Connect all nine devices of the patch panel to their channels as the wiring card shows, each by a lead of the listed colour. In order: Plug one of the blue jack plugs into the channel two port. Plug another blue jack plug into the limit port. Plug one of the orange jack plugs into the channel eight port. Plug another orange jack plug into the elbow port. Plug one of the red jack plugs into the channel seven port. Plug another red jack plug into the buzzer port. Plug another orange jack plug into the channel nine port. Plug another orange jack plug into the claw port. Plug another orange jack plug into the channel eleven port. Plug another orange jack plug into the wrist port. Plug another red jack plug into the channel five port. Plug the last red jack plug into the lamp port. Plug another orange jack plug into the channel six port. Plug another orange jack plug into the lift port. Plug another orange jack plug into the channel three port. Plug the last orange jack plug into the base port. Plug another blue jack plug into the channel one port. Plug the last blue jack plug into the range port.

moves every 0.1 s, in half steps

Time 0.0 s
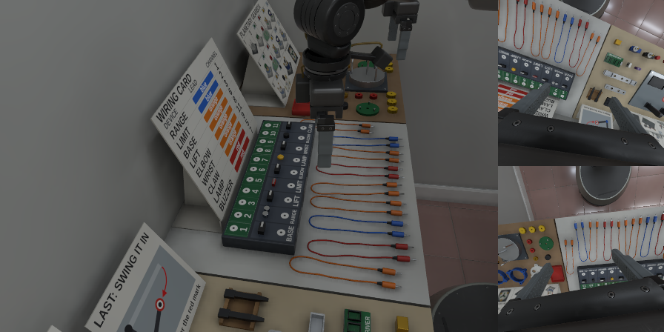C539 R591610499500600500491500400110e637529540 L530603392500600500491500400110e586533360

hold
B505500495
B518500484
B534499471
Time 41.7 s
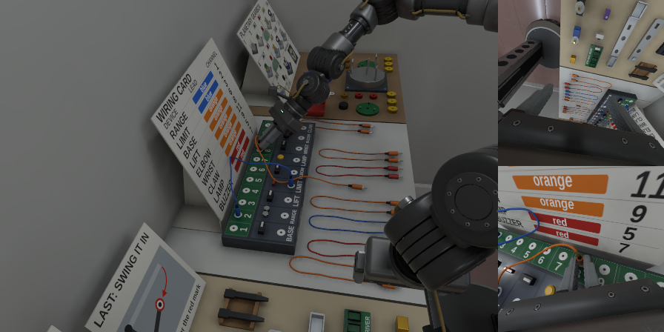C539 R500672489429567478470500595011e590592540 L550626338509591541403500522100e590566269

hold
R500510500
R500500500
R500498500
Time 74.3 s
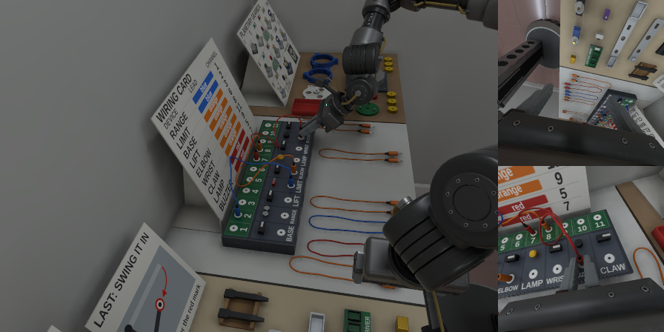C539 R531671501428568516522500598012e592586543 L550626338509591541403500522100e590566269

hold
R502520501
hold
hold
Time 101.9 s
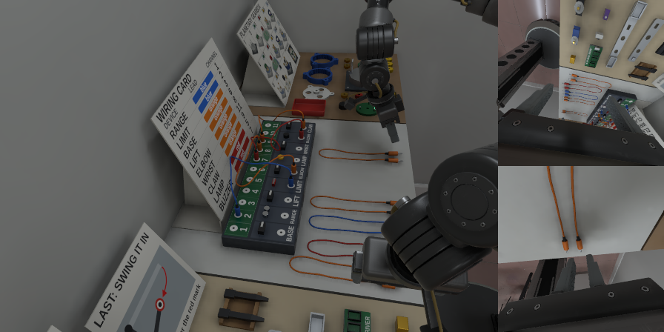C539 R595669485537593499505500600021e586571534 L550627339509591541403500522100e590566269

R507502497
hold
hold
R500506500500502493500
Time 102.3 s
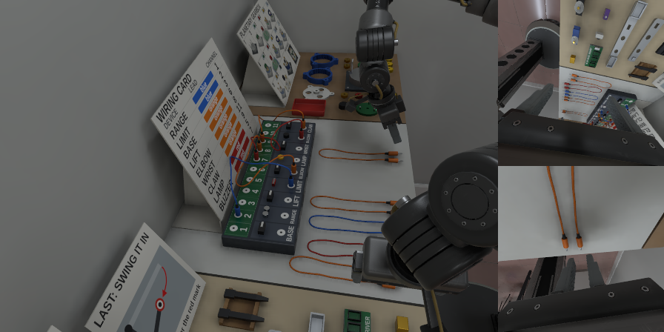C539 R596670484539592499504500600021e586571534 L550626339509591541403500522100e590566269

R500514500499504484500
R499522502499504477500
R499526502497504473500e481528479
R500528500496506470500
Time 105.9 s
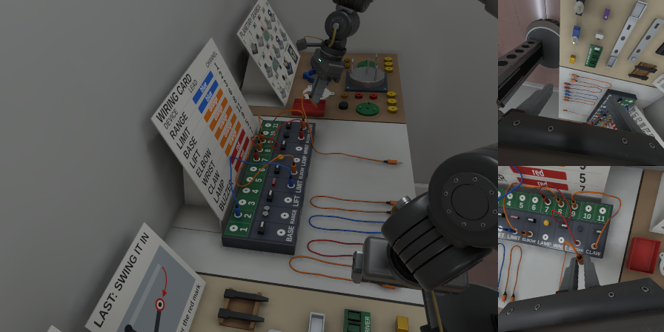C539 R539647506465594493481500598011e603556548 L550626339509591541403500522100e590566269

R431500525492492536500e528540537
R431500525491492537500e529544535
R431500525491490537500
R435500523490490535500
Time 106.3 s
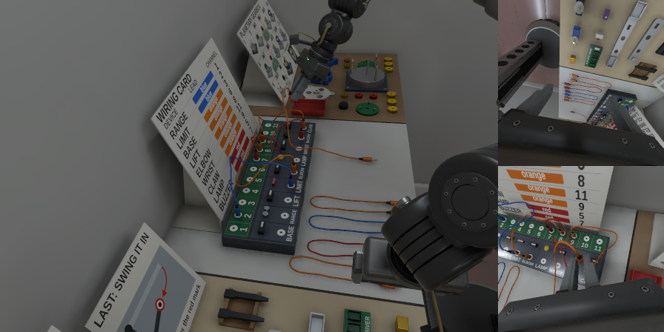C539 R524647511443581485474500597011e609565555 L550627339509591541403500522100e590567269

R441500522492492531500
R454500516493494524500
R469500510494496518500
R485500504497498510500
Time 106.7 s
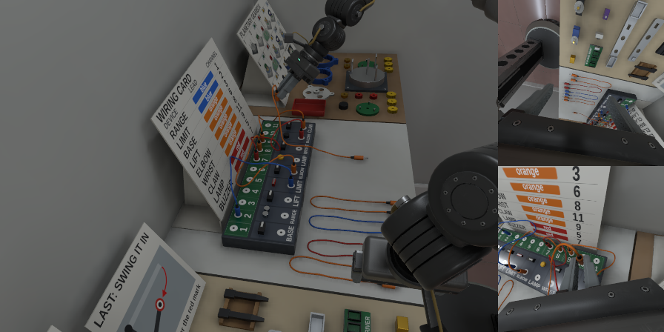C539 R515647514432570479471500596011e612573559 L550626339509591541403500522100e590566269

R494500501499498504500
R497498500499498502500
R500500500
hold
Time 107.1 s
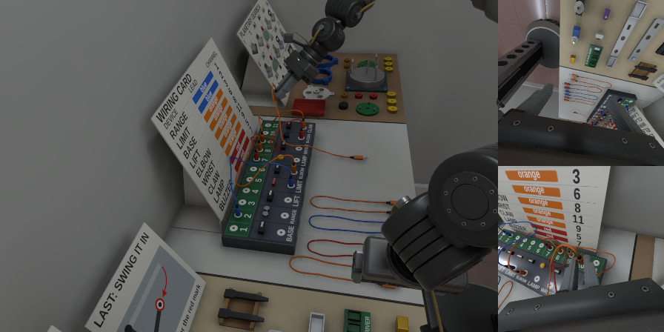C539 R515647515431570478470500595011e612574559 L550627339509591541403500522100e590566269

hold
hold
R485506514
R470516528
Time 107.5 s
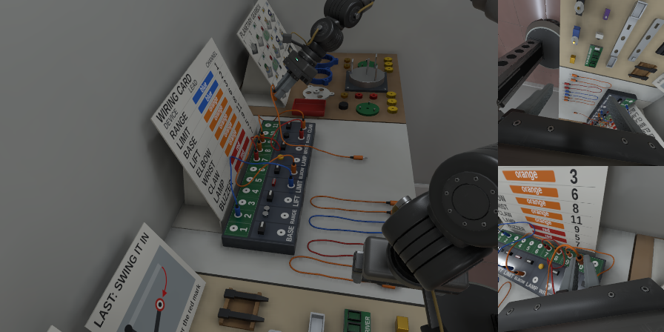C539 R513648516431569478470500595011e612575559 L550626339509591541403500522100e590566269

R464540533
R470560528
R483568517
R494566505e484536491
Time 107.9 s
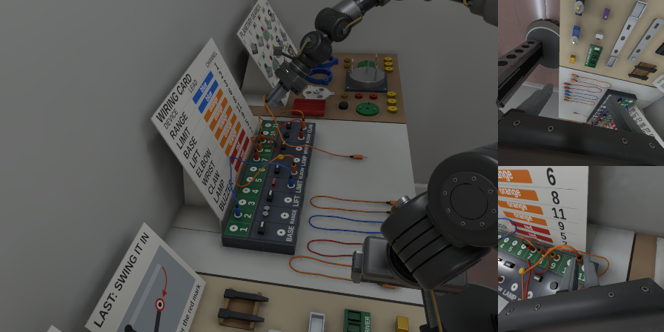C539 R507660521432570478469500595011e607582557 L550627339509591541403500522100e590566269

R500554500e487530494
R503544500e493524495
R501530498
R500520500
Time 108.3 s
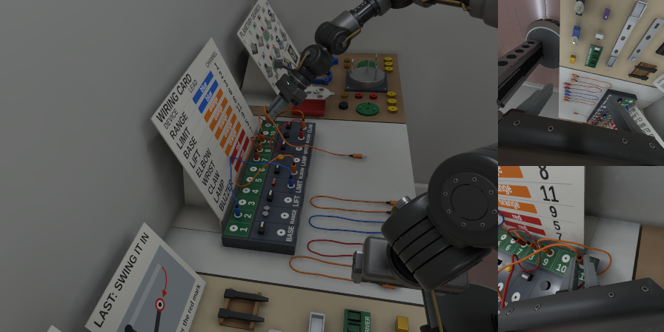C539 R507668521431570478470500595011e605587556 L550627339509591541403500522100e590566269

R500514500
R502514501
R502518501
R501526498
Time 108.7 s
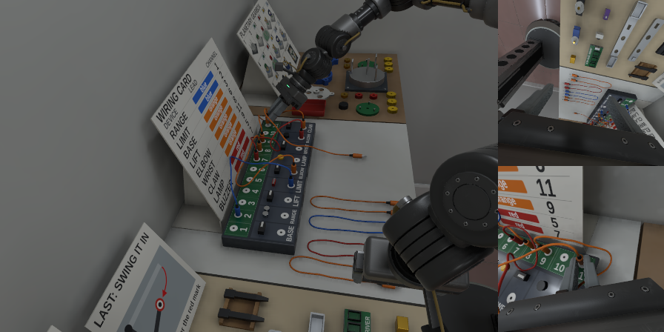C539 R507671521431569478470500595011e605589555 L550626339509591541403500522100e590566269

R503530500
R503530500
R503530500
R502524501501500496500
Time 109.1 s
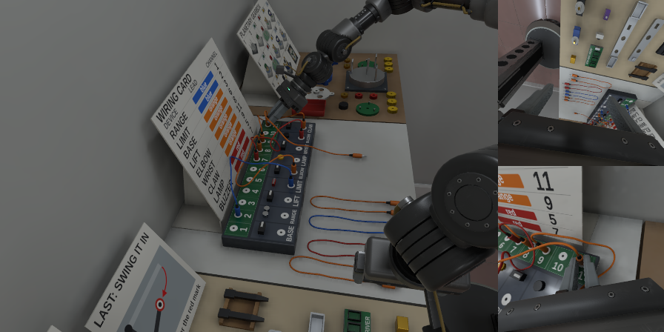C539 R507673521430568478470499595011e605591555 L550626338509591541403500522100e590566269

hold
hold
R502508501
R500500500
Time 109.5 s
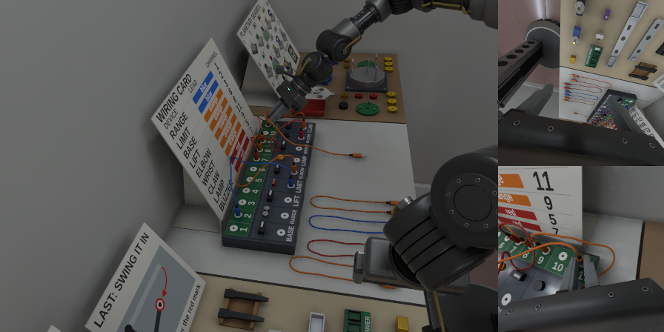C539 R507673521430568478470500595011e605591555 L550627338509591541403500522100e590566269

R500496500
hold
hold
hold
R500502500
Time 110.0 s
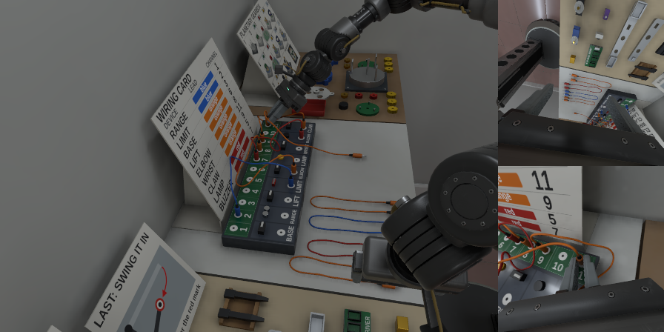C539 R507673521431569479470500595011e605590555 L550626339509591541403500522100e590566269

R500506500500500500514
R500508500
hold
hold
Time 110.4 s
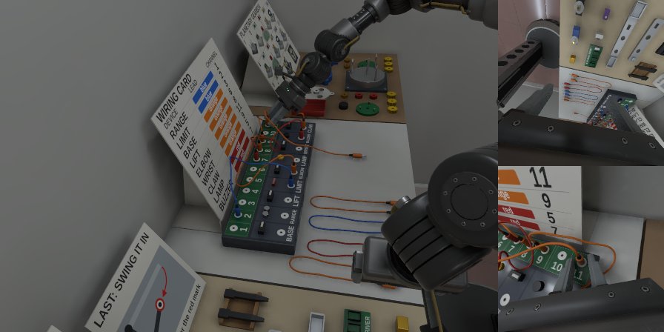C539 R507674521431569478470500595025e605591555 L550627339509591541403500522100e590566269

R504496501
R518474506
R534452512
R550432516
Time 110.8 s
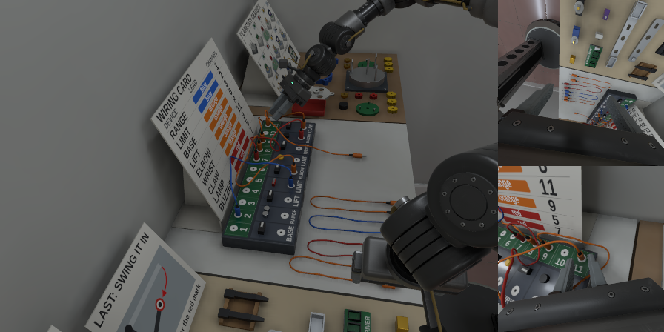C539 R512667523431569479470500595025e609588558 L550627339509591541403500522100e590566269

R564424516e568444539
R572422509502504494500
R576428497503506485500
R566448476505510476500
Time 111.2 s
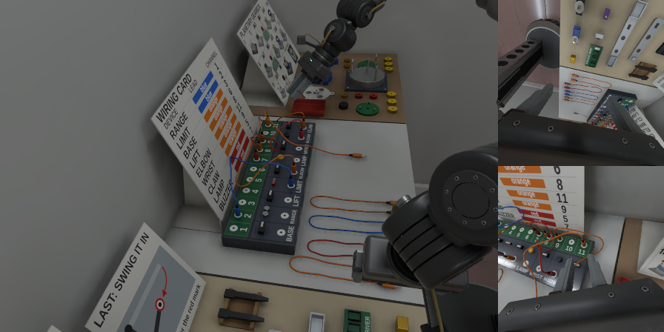C539 R527651524435574482473500596025e621576564 L550626339509591541403500522100e590566269

R558470460506514467497
R552490451508518464500
R552502451508518461500
R553514449507518463500e434454448
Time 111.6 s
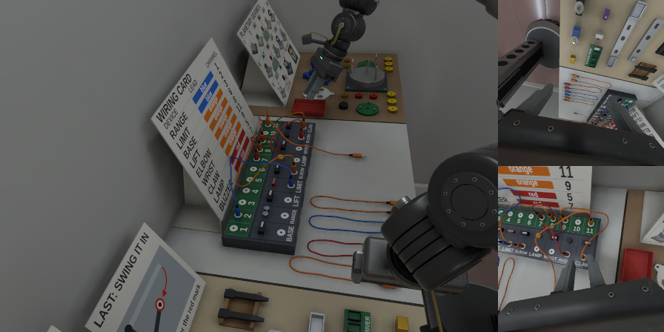C539 R538649514453588493485501599022e614565558 L550627339509591541403500522100e590566269

R556522449505518462500e431460441
R557530450505518462500
R556534449502518462500
R555538446502518462500
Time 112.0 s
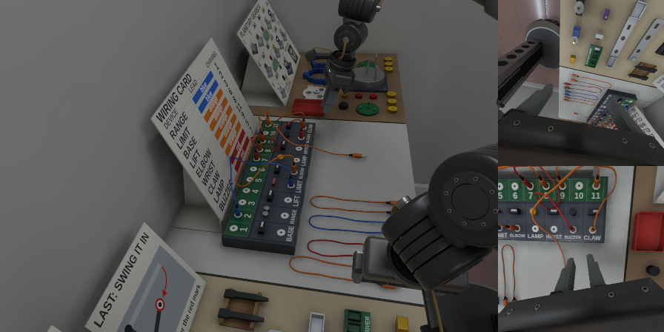C539 R550656503477597499498500600022e601559547 L550627339509591541403500522100e590566269

R554540448499518463500
R557540447499518463500
R556540449497516463500
R554540448495516465500e457526457
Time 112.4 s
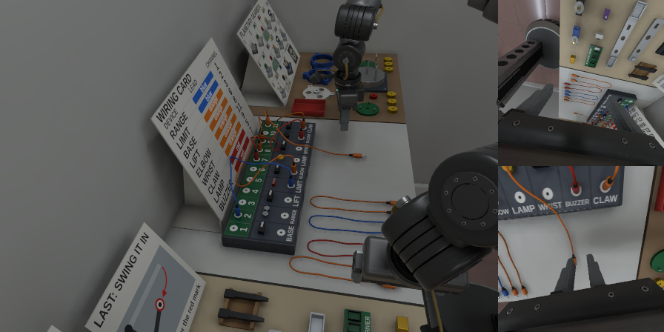C539 R562664492504600500511500599022e590563537 L550627339509591541403500522100e590566269

R548538453495516469500e465526466
R539532462496512475500e472528473
R527522472497508483500
R515510486499504492500
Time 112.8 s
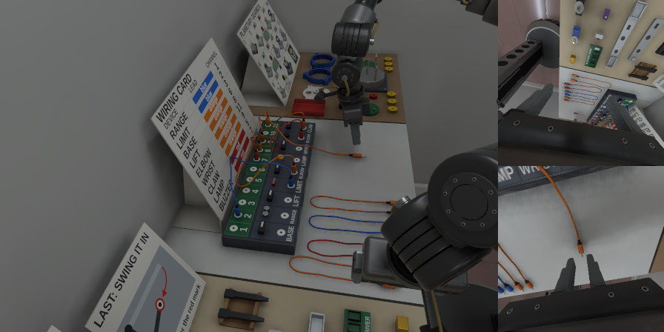C539 R569670485519598496519500598022e584568531 L550627339509591541403500522100e590566269

hold
R500500500498500499500
R500500500
hold
hold
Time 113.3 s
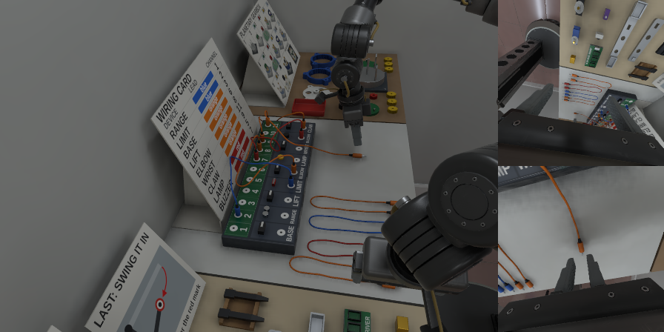C539 R570670485520598496519500598022e584569531 L550627339509591541403500522100e590566269

R500518500500504493500
R499538502498506486500
R499550502496506485500
R499548502496504488500
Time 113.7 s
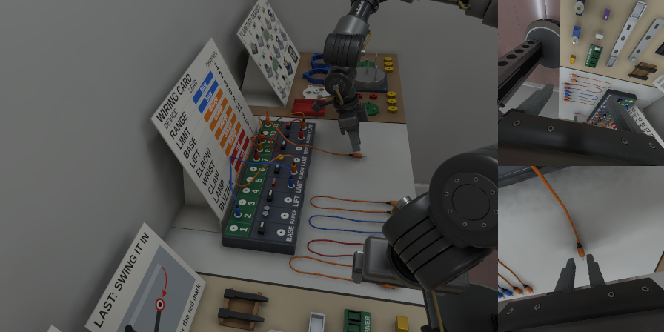C539 R569677485528596494523500597022e582575529 L550627339509591541403500522100e590566269

R502542501497502490500
R502532501
R500518500500502500500
hold
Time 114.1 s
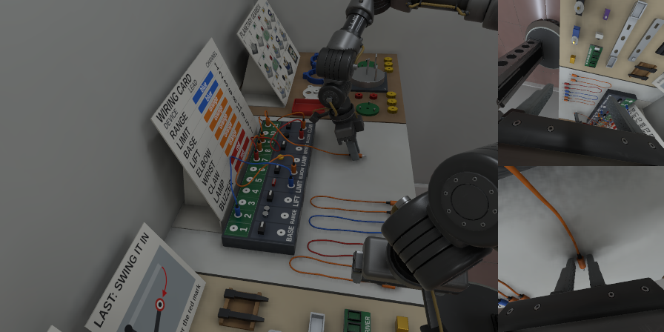C539 R570684485532594492524500597022e580581528 L550626339509591541403500522100e590566269

R500500500500500500500
hold
R500500500500500500478
hold
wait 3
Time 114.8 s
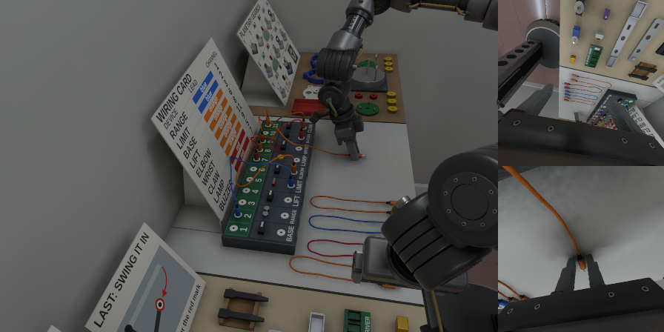C539 R569684485532594492524500597014e580581528 L550627339509591541403500522100e590566269

hold
hold
hold
R500486500502498504500
R497466500502496511500
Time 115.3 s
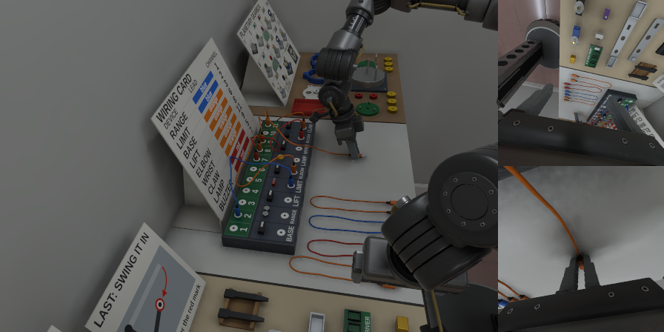C539 R569683485531595493524500597012e580580528 L550627339509591541403500522100e590566269

R493448503503494520500
R489442502506490526500
R483450500508488530500e514446508
R478462499506488533500e514456505
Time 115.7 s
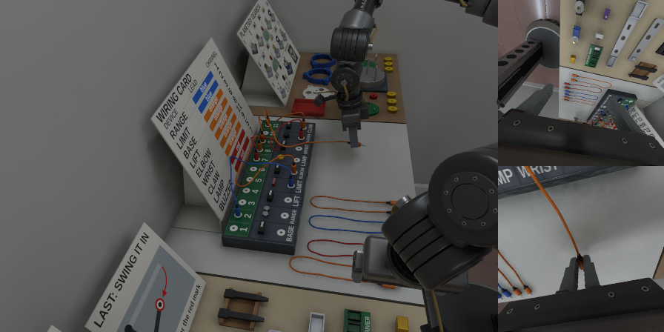C539 R567672485514599498517500599012e584570531 L550626339509591541403500522100e590566269

R474472499505488535500
R474476499505488535500
R473476500505488535500
R474476499502488536500
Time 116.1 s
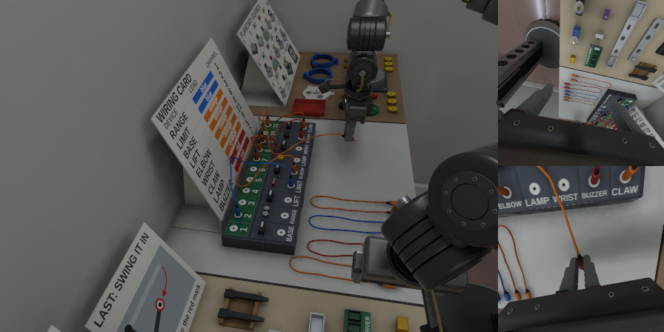C539 R561666485488599501508500600012e586564532 L550626339509591541403500522100e590566269

R473478496502488536500
R473480496502488536500
R473480496501486537500
R473482496499486536500
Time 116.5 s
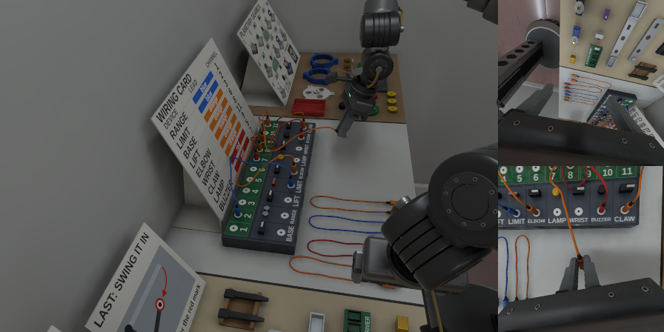C539 R556662484462593500499500600012e588564535 L550627339509591541403500522100e590566269

R473484496499488536500
R473486496498488538500
R475488494496488537500
R475488494495488535500e536558553
